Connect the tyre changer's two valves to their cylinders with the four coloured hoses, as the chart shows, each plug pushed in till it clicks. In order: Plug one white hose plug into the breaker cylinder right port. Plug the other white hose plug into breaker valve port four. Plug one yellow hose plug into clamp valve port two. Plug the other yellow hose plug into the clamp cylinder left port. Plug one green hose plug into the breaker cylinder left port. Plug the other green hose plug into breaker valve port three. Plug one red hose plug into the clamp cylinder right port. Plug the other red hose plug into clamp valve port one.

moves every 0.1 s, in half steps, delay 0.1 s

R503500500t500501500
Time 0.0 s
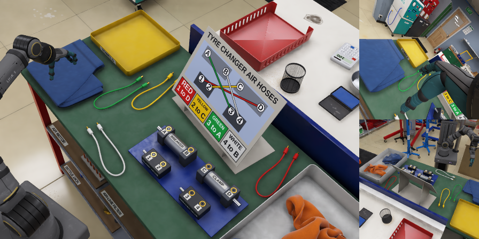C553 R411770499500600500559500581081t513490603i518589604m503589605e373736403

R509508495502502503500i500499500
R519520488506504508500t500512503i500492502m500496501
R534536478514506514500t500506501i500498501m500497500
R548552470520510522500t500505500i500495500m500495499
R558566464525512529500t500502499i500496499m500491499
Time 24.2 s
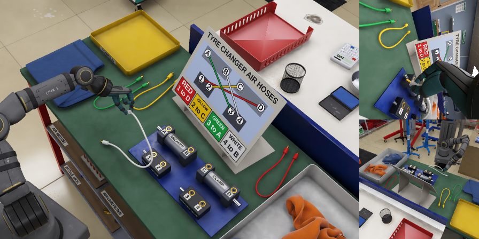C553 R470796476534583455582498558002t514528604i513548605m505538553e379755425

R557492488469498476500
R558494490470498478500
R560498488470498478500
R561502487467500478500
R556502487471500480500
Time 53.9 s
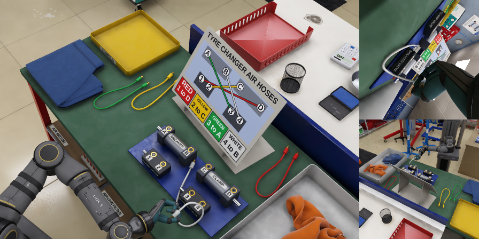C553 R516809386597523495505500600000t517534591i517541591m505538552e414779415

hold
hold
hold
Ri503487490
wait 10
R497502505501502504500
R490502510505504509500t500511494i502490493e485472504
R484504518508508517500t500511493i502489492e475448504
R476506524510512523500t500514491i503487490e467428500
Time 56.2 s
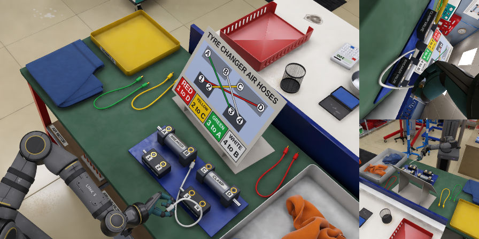C553 R509812392590542488516493598000t516534591i516541591m505538552e405764415

R474512528514514530500
R474512528514514530500t501516489i503486489
R474512531514514527500t500513492i502489492e463474496
R475512530514516527500t500509494i502492494
R474514528512516528500
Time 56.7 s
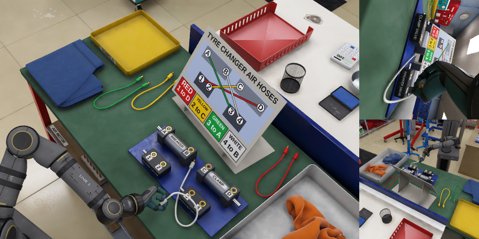C553 R504815397580558485526488596000t516534591i516541591m505538552e400758415

R474514528514514530500t500510494e475470491
R474514525514514530500i502491494
R475516527515514529500
R477516526515514529500
R477516526514514530500
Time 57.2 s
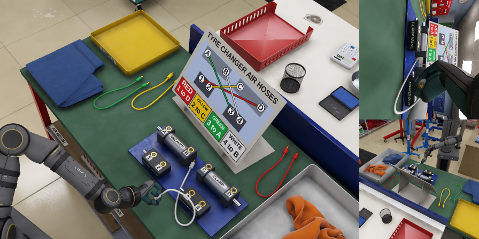C553 R499818402566574484538486591000t516534591i516541591m505538552e395753413

R477516526514514530500
R477516526514516530500
R478514527512516528500
R480514526514514527500
R480514526515514529500
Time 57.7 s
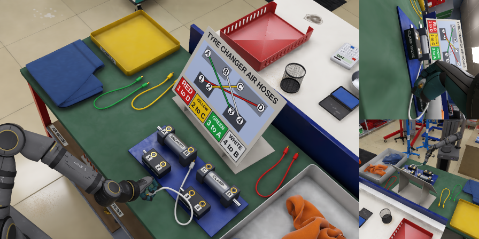C553 R493822408547587486551486585000t516534591i516541591m505538552e394745408

R479516525515514529500
R480516526514514530500
R478514527514514530500
R478514527514514530500t500511493i502489492
R478514527514514530500t500513491i503487490
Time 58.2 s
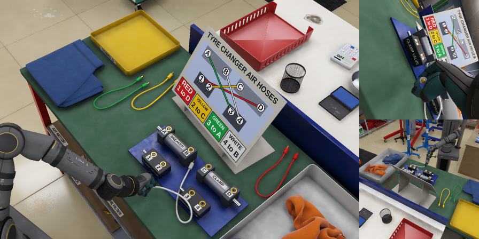C553 R489825413530595491560489579000t516534591i516541591m505538552e395742405

R478514527514514527500t501515490i503485489
R480516526514514527500t501517488i504484487
R479516525515516529500t502519486i505482485
R480516526514514530500t502521484i505481483
R479516525514514530500e506512508
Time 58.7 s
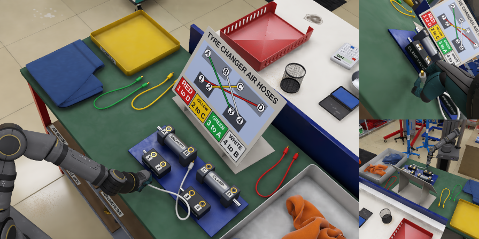C553 R484829418511599498569494572000t516534591i516541591m505538552e397740403

R482514522511512524500
R486512518510510520500e498520517
R491506512
R497504505503504508500
hold
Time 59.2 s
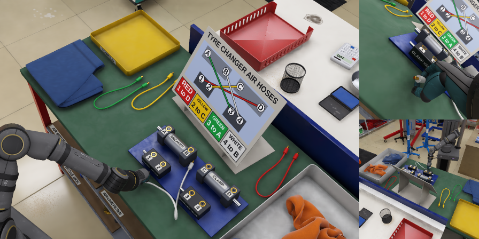C553 R480831423495600505575500566000t516534591i516541591m505538552e398743405

R500500500
hold
hold
hold
hold
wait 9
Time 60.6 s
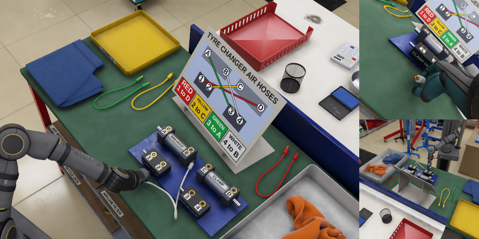C553 R479831423494600506575501566000t516534591i516541591m505538552e398743405

hold
hold
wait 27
R500506500t502518486i504484485m500500501
R500510500t499507495i501496494m500500503
Rt498491499i499512499m500500505
